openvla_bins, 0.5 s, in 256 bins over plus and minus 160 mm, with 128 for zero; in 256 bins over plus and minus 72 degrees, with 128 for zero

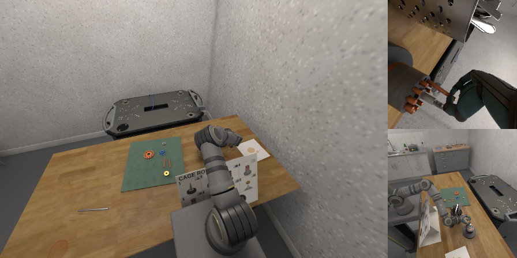R 190 -12 948, 28 -32 91, -95 -24 21, 0, tips 15 31 90, 16 46 91, 6 37 52. Base. Camera 817, 0 -71 -71

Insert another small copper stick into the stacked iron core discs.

126 130 128 130 130 126 0 128 128 128 128 128 128 128 128 128 128 128 128
